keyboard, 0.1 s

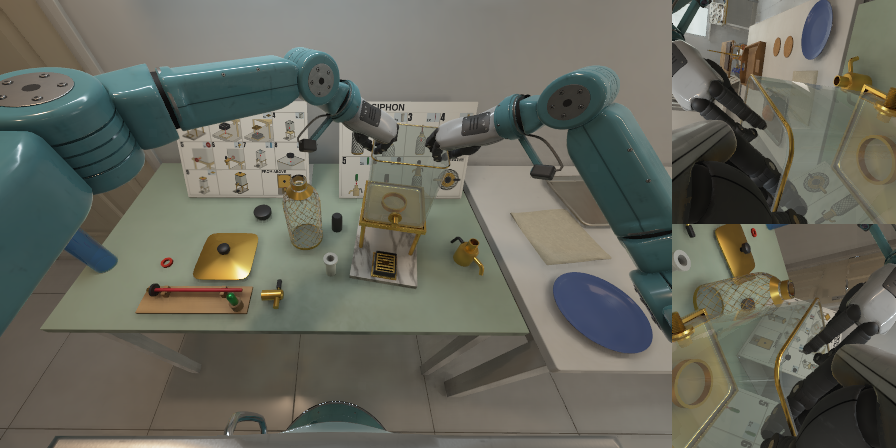R 225 311 448, 10 82 56, -98 -1 18, 0, tips 15 40 124, 21 52 125, 4 53 125. L 83 310 474, 11 82 56, -98 0 19, 0, tips 15 -40 124, 21 -52 126, 2 -53 124. Base. Head 0 50. Camera 1369, 0 77 64, 100 0 0

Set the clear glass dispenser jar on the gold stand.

R> f1 L> f2
